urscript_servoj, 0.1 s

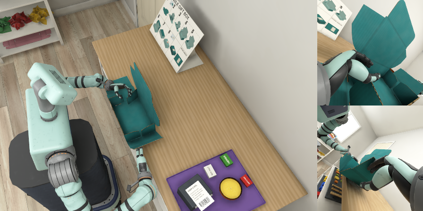R joints 11 43 6 117 143 -78 -40, 394 -187 935, 13 74 -66, 12 65 75, 39, tips 12 13 105, 18 66 105, 3 65 105. L joints -6 38 -2 127 117 -30 23, 406 171 927, 12 -99 -1, -99 -11 -11, 31, tips 18 -20 104, 18 -62 105, 5 -64 105. Torso joints 193. Base. Camera 313 -709 2202, 17 51 -84, 95 -30 1
servoj([0.1875, 0.7542, 0.1134, 2.0467, 2.5019, -1.3619, -0.6977]) # right
rq_move(130) # right
set_thumb([0.012, 0.013, 0.105]) # right
set_index([0.018, 0.066, 0.105]) # right
set_middle([0.003, 0.065, 0.105]) # right
servoj([-0.0963, 0.6678, -0.0348, 2.2104, 2.0399, -0.5187, 0.4075]) # left
rq_move(157) # left
set_thumb([0.018, -0.020, 0.104]) # left
set_index([0.018, -0.062, 0.105]) # left
set_middle([0.005, -0.064, 0.105]) # left
set_torso([0.193])
set_base([0.000, 0.000, 0.0000])

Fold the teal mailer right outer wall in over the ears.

servoj([0.3874, 0.8706, -0.0324, 2.1409, 2.3636, -1.2852, -0.4845]) # right
rq_move(129) # right
set_middle([0.003, 0.066, 0.105]) # right
servoj([-0.1000, 0.6498, -0.0357, 2.1998, 2.0520, -0.5305, 0.3903]) # left
rq_move(146) # left
set_thumb([0.013, -0.016, 0.104]) # left
set_index([0.017, -0.063, 0.105]) # left
set_middle([0.004, -0.063, 0.105]) # left
set_base([0.000, 0.000, 0.0001])
